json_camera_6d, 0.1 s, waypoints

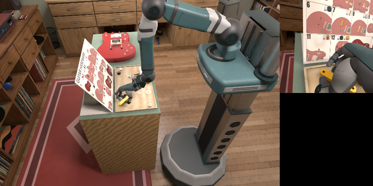R -103 54 1095, -22 90 38, -85 -37 38, 16, tips 17 25 107, 17 69 108, 6 43 74. Base. Camera 1728, -2 -69 -72
{"arm": {"position": [-0.103, 0.054, 1.095], "rotation": [-0.485, 0.241, -0.840, -0.847, -0.368, 0.384], "gripper": 0.016, "thumb": [0.017, 0.025, 0.107], "index": [0.017, 0.069, 0.108], "middle": [0.006, 0.043, 0.074]}, "base": [0.000, 0.000, 0.000]}

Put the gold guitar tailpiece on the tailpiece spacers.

{"arm": {"position": [-0.100, 0.033, 1.130], "rotation": [-0.539, 0.220, -0.813, -0.805, -0.418, 0.420], "gripper": 0.016, "thumb": [0.017, 0.025, 0.106], "index": [0.017, 0.069, 0.108], "middle": [0.006, 0.043, 0.074]}, "base": [0.000, 0.000, 0.000]}
